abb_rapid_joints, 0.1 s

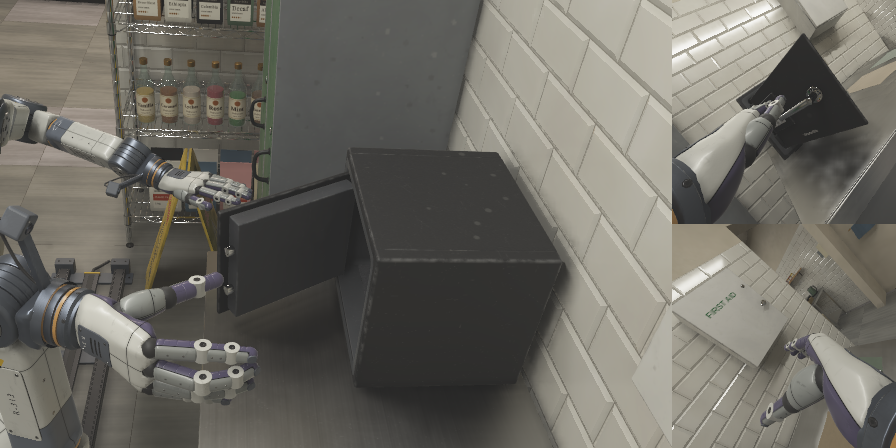R joints 49 29 23 130 15 -93 90, 512 -441 491, 96 27 1, 27 -96 3, 96, tips 15 -12 123, 21 106 124, 4 106 125, -13 107 122, -28 104 102. L joints -13 63 -4 132 28 -18 30, 489 225 116, 58 -33 -74, -64 37 -67, 29, tips 57 -103 75, 27 -143 98, 4 -153 103, -17 -142 100, -39 -119 91. Torso joints 730. Base. Camera 508 -930 963, 16 80 -58, 99 -12 11
T_ROB_R: MoveAbsJ [49.0,28.7,23.2,130.0,14.7,-93.4,89.6], vmax, fine, tool0;
T_ROB_R: g_MoveTo 96.0;
T_ROB_R: Set_thumb [14.9,-12.0,123.1];
T_ROB_R: Set_index [21.1,105.6,124.2];
T_ROB_R: Set_middle [3.9,106.2,125.3];
T_ROB_R: Set_ring [-12.6,106.7,121.6];
T_ROB_R: Set_little [-28.1,104.4,102.2];
T_ROB_L: MoveAbsJ [-12.8,62.9,-4.4,132.1,28.4,-17.9,30.3], vmax, fine, tool0;
T_ROB_L: g_MoveTo 29.5;
T_ROB_L: Set_thumb [57.5,-103.1,74.5];
T_ROB_L: Set_index [26.5,-142.6,98.4];
T_ROB_L: Set_middle [4.2,-152.6,102.8];
T_ROB_L: Set_ring [-17.3,-142.0,100.4];
T_ROB_L: Set_little [-39.0,-118.5,90.5];
Set_torso [730.0];
Set_base [0.0,0.0,0.0];

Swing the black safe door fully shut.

T_ROB_R: MoveAbsJ [48.9,28.7,23.2,129.9,14.7,-93.2,89.5], vmax, fine, tool0;
T_ROB_L: MoveAbsJ [-3.3,58.9,-12.4,130.8,27.6,-22.4,28.9], vmax, fine, tool0;
T_ROB_L: g_MoveTo 29.1;
T_ROB_L: Set_thumb [55.3,-103.9,74.5];
T_ROB_L: Set_index [26.7,-144.8,95.4];
T_ROB_L: Set_middle [4.0,-152.9,102.4];
T_ROB_L: Set_ring [-17.9,-144.7,97.2];
T_ROB_L: Set_little [-39.9,-123.3,84.8];
Set_base [0.0,0.1,0.0];
